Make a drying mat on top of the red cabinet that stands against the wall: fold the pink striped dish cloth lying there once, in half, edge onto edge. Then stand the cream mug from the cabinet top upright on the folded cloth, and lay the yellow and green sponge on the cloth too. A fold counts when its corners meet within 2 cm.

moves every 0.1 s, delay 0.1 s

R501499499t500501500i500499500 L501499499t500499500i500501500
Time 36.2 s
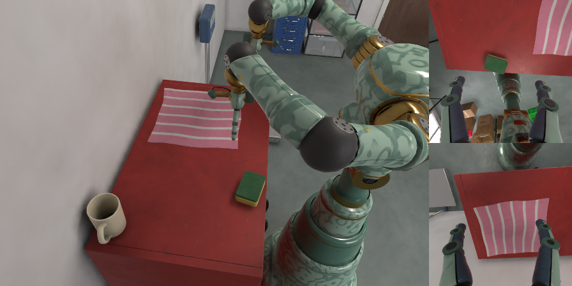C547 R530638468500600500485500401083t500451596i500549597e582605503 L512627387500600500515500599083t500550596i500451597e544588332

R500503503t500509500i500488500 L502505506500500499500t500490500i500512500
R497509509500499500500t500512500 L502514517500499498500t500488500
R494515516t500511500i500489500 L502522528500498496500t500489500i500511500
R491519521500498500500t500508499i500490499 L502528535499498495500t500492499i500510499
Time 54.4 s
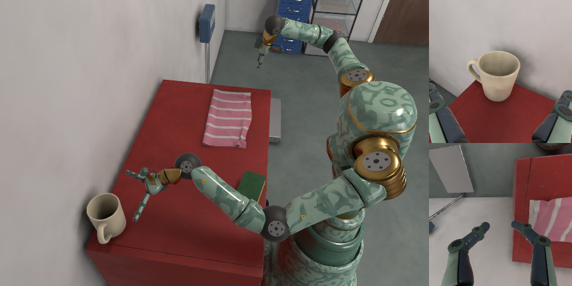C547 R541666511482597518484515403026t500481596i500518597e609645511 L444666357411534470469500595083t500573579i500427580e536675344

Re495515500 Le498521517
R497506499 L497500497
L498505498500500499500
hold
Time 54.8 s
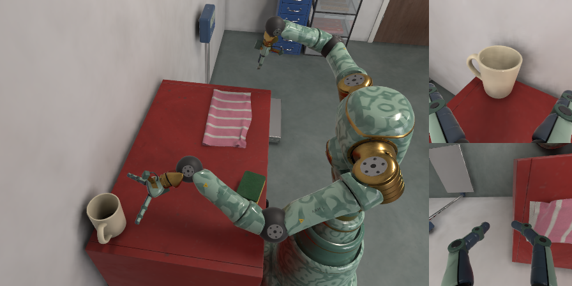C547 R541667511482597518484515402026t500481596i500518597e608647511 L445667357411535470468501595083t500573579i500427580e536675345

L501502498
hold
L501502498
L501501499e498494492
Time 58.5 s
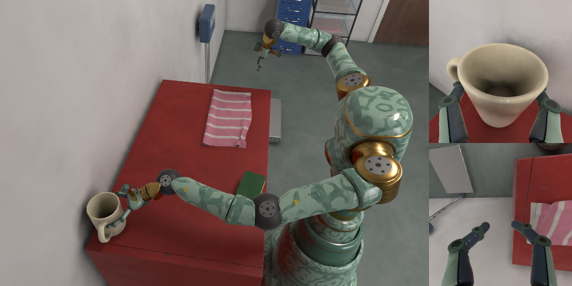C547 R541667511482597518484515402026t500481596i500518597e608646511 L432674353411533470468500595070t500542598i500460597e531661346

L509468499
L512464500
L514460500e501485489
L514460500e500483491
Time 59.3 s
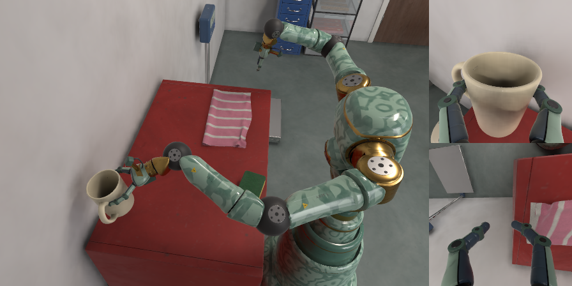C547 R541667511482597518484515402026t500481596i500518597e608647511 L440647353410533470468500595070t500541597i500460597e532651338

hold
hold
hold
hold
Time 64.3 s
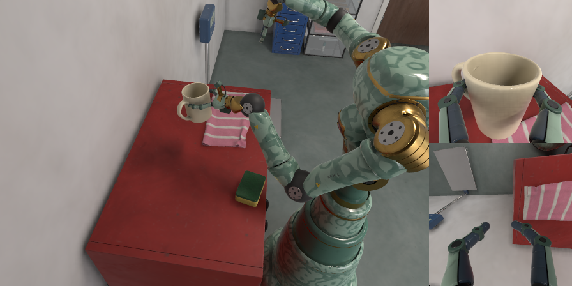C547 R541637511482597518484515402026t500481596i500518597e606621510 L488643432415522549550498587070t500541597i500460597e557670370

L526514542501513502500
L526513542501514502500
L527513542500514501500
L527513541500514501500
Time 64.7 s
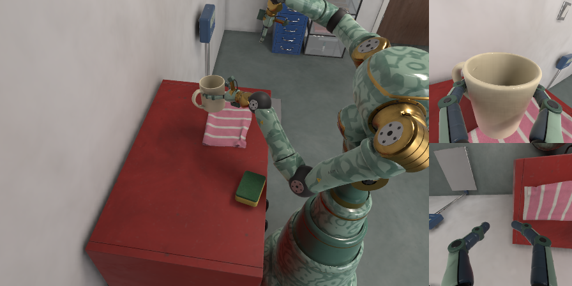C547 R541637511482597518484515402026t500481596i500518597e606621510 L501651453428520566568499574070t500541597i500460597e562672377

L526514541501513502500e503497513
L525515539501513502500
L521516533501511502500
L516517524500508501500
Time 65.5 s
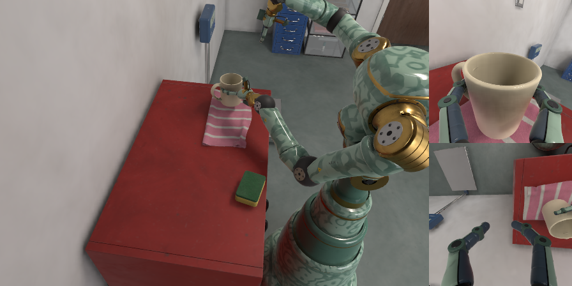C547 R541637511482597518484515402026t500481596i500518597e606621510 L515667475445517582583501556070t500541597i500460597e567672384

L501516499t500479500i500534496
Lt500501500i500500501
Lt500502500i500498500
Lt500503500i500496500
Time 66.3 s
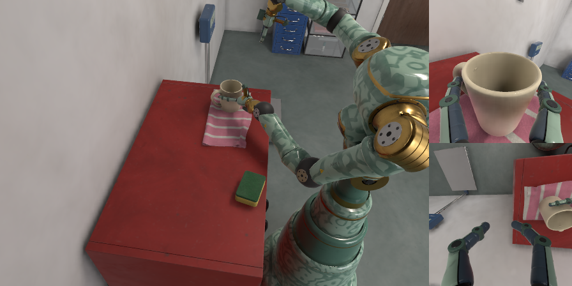C547 R541637511482597518484515402026t500481596i500518597e606621510 L515672475445517582583501556083t500555593i500445594e568673384

hold
hold
hold
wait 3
L508492488
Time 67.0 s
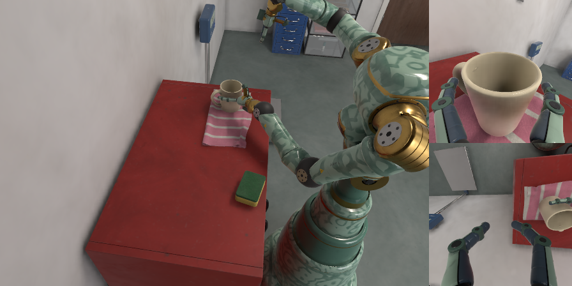C547 R541637511482597518484515402026t500481596i500518597e606621510 L515672475445517582583501556083t500556593i500445593e568673384

L515484478e502509479
L518474474e499508478
L516465475t500494504i500503502
L512461474497503500500
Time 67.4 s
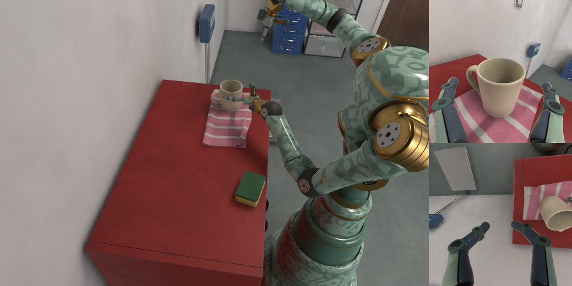C547 R541637511482597518484515402026t500481596i500518597e606622510 L520664467445517582583501556083t500556593i500445593e569676378

L508464471493506499500i500503502
L504477466489508499500i500504502
L502489462486510498500t500498501i500504502
L502495460485511498500t500487503i500519505e472479459
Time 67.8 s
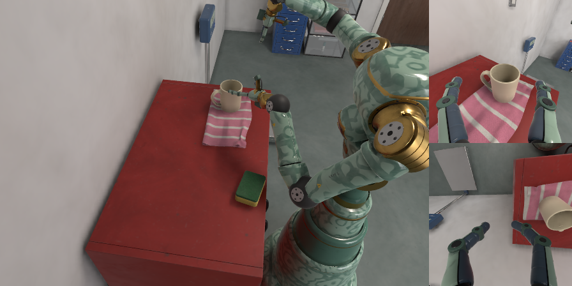C547 R541637511482597518484515402026t500481596i500518597e606622510 L523652452454531584589507546083t500550597i500449596e558671364

L503497460485512498500t500495501i500506502
L502499460484512498500t500503499i500498500
L502499461484511498500
L502499462485511498500
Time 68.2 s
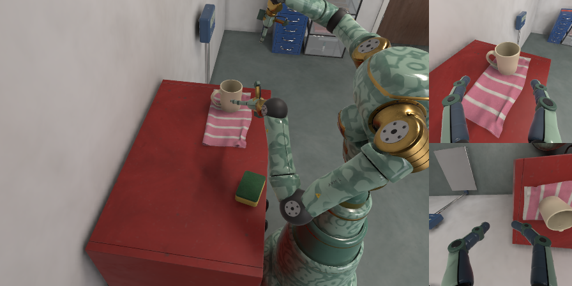C547 R541637511482597518484515402026t500481596i500518597e606621510 L523652437468548581595513530081t500546598i500454598e550664351

L502501461485511498500
L502503461485511497500
L502505461485511497500
L501506461485511498500
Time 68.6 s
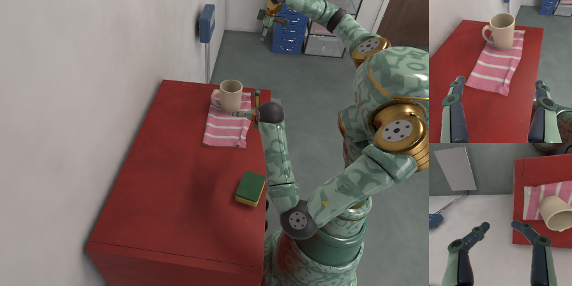C547 R541637511482597518484515402026t500481596i500518597e606621510 L524653421482567572598515511083t500550597i500451597e547655337

L501507462485511498500
L502509462485511498500
L502511461485511498500
L502512461484512498500
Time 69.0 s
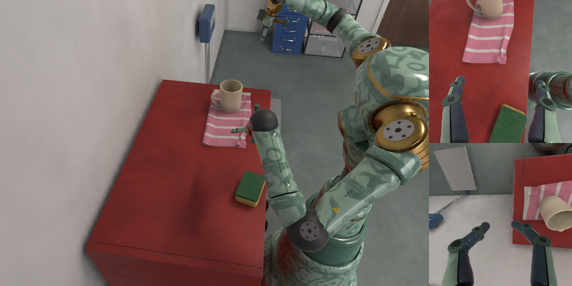C547 R541637511482597518484515402026t500481596i500518597e606621510 L524658402496583556599512490083t500550597i500451597e549647325

L502512462484511498500
L502512462485511497500
L502512462485511497500
L502511466486510498500
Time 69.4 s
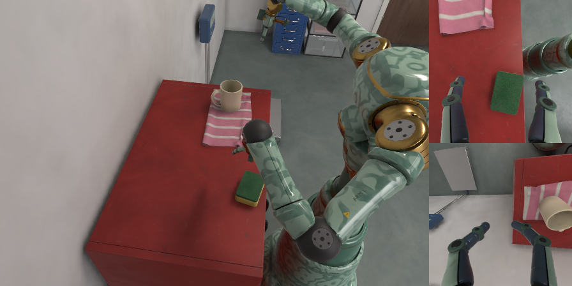C547 R541637511482597518484515402026t500481596i500518597e606621510 L524663388505592538596505473083t500550597i500451597e551644320

L502510471489508499500
L502506482493505499500
hold
hold
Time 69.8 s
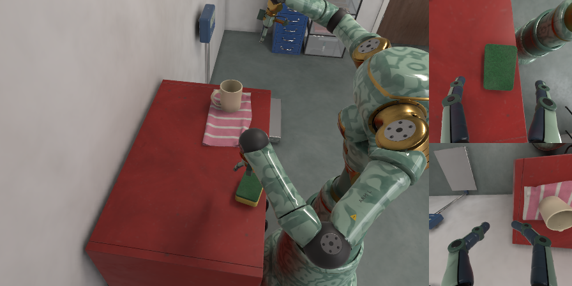C547 R541637511482597518484515402026t500481596i500518597e606621510 L525666378510597524593499463083t500550597i500451597e553641316

hold
hold
L502511501
L503523503
L503529503
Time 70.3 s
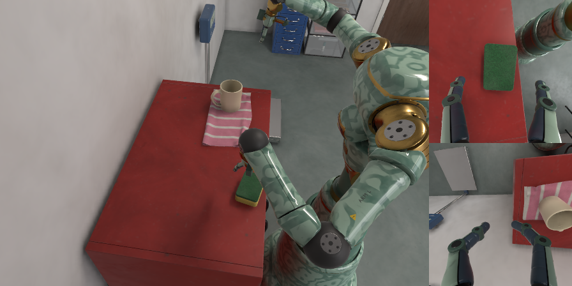C547 R541637511482597518484515402026t500481596i500518597e606621510 L525670378510597524593499463083t500550597i500451597e554643316

L503530503
L503527503
L503522502
L502512501
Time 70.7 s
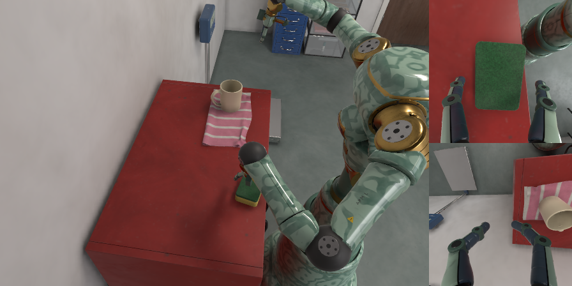C547 R541637511482597518484515402026t500481596i500518597e606621510 L526680380510597524593499463083t500550597i500451597e556647317

L501504500
hold
Lt500496500i500506500
Lt500488500i500512500
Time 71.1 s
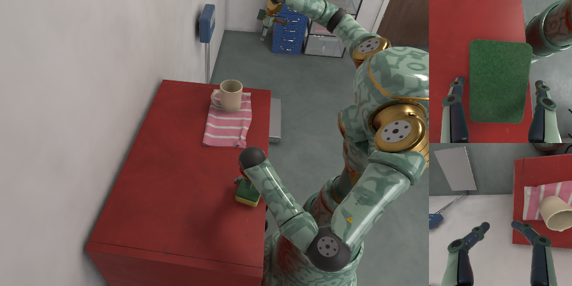C547 R541637511482597518484515402026t500481596i500518597e606621510 L526684380510597524593499464083t500550597i500451597e556648317

hold
Lt500490499i500510499
Lt500493499i500508499
Lt500494500i500504500
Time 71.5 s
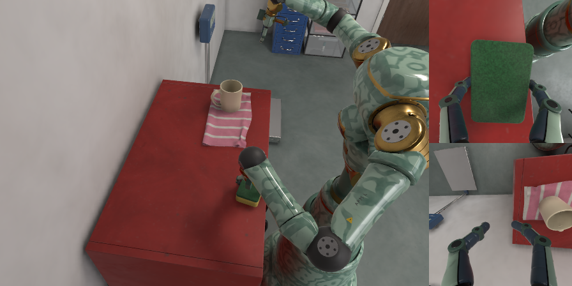C547 R541637511482597518484515402026t500481596i500518597e606621510 L526684380510597524593499463064t500538597i500463597e556648317

Lt500497500i500501500
Lt500499501i500511500
Lt500493501i500520499
Lt500488500i500525497
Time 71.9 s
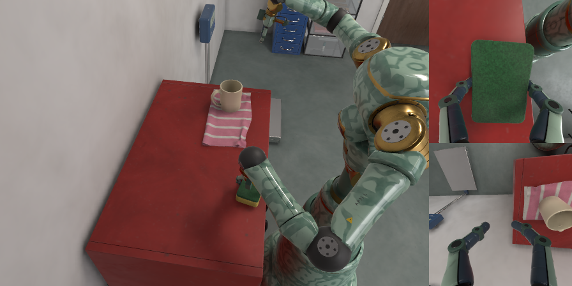C547 R541637511482597518484515402026t500481596i500518597e606621510 L526684380510597524593499463059t500535597i500465597e556648317

L501497500t500486499i500522496
L501487501t500487498
L500476503t500490499i500512497
L498472508t500493499i500508498
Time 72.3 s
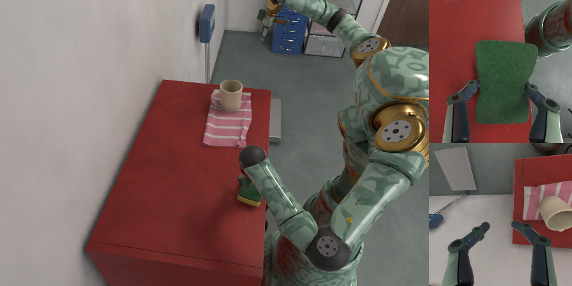C547 R541637511482597518484515402026t500481596i500518597e606621510 L526680381510597524593499464039t500529596i500479596e555647318

L497474512i500507499
L498484509t500495500i500505500
L500494503t500496500i500505500
Lt500497500i500505499
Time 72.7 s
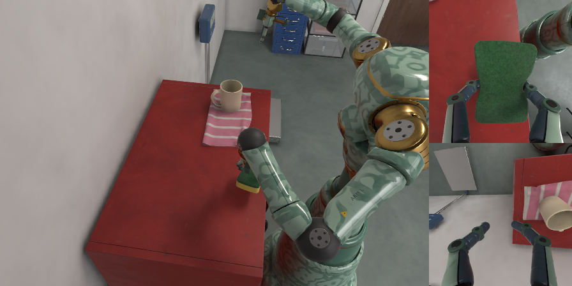C547 R541637511482597518484515402026t500481596i500518597e606621510 L525672385510597524593499464042t500530596i500477597e551645321

Li500505499
L500499501t500497500i500505499
L497500512i500505499
L494500526
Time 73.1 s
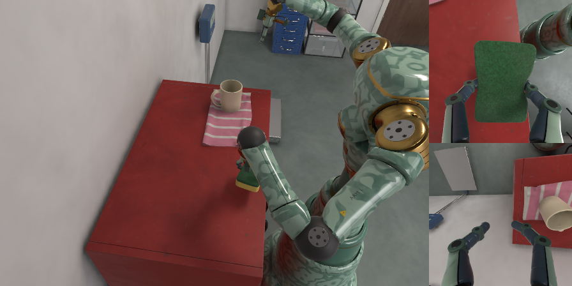C547 R541637511482597518484515403026t500481596i500518597e606621510 L524672385510597524593499464046t500531596i500474597e551645321

L491500538
L489500545
L487500548
L487499549t500496500
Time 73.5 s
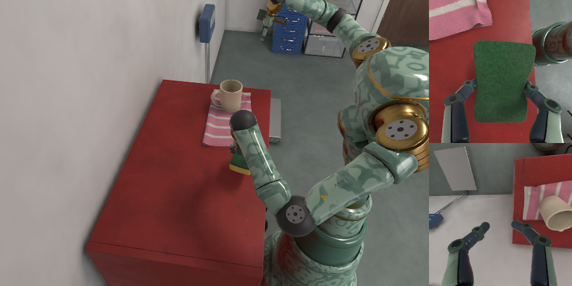C547 R541637511482597518484515402026t500481596i500518597e606621510 L519672405511597524593499463048t500532597i500473597e541647340

L488500549
L488500548
L487500548i500506500
L487500547
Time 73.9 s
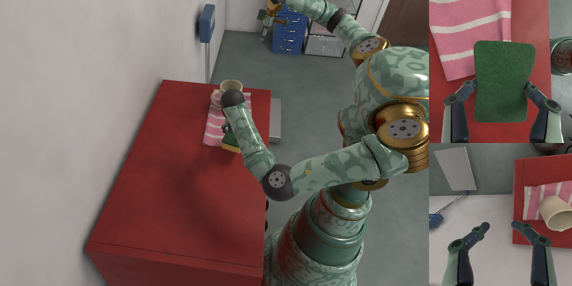C547 R541637511482597518484515402026t500481596i500518597e606621510 L514672424511597524593499464048t500532597i500473597e538646356

L489502545
L490505540
L493512528i500507499
L496518515
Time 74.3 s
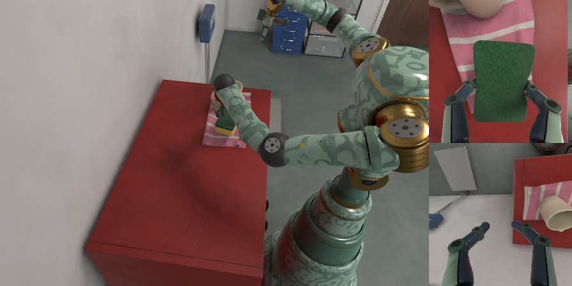C547 R541637511482597518484515402026t500481596i500518597e606621510 L509675444510597523593499463049t500532597i500472597e538640380

L499521506
L501519501
L501511498500500501500
hold
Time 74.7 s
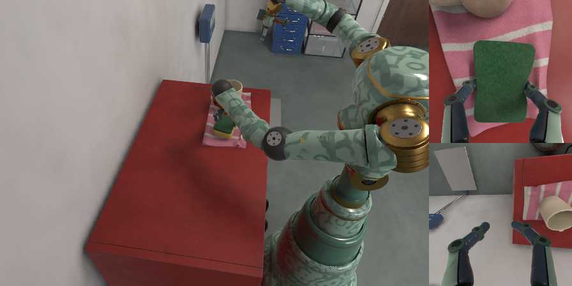C547 R541637511482597518484515402026t500481596i500518597e606621510 L509683446510597524593499463049t500532597i500473597e540642383

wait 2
L502499499
Lt500496500
Lt500500501i500501501
Lt500508501i500490501
Lt500513500i500483500
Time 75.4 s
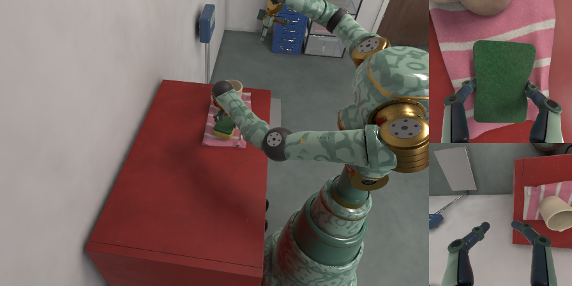C547 R541637511482597518484515402026t500481596i500518597e606621510 L509683446510597523593500463052t500534597i500471598e540643383

Lt500512499i500484498
Li500489498
Lt500502499i500496499
hold
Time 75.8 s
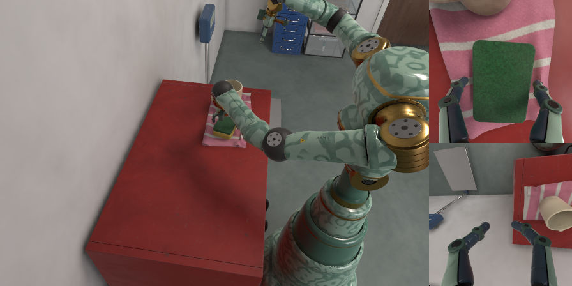C547 R541637511482597518484515402026t500481596i500518597e606621510 L509683446510597523593500463082t500547596i500454597e540643383

L501499498
hold
L501497498
L501487498
L501476498e494487498
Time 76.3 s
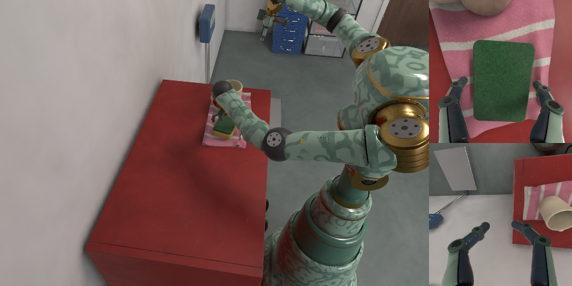C547 R541637511482597518484515402026t500481596i500518597e606621510 L509681446510597523593500463081t500546596i500454597e540642383

L502468498
L503462497
L506458498
L508457498
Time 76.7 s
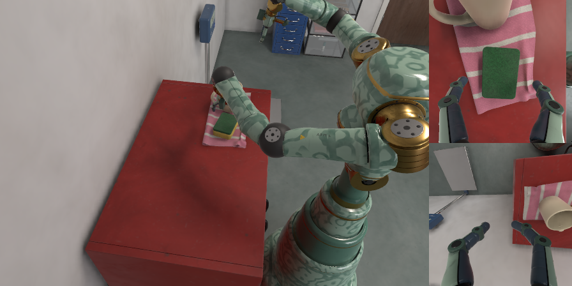C547 R541637511482597518484515402026t500481596i500518597e606622510 L509668445510597524593500463081t500546596i500454597e538637381

L511456498
L513458498
L512465498
L509474498
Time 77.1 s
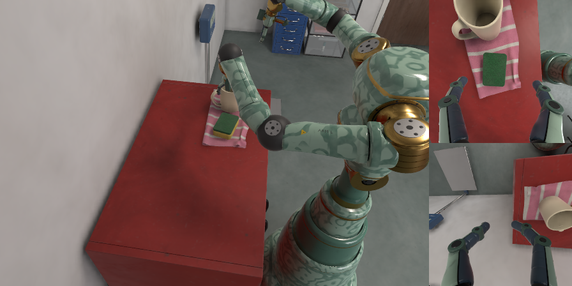C547 R541637511482597518484515402026t500481596i500518597e606622510 L514649445510597524593500464081t500546596i500454597e535629380

L505485499
hold
hold
hold
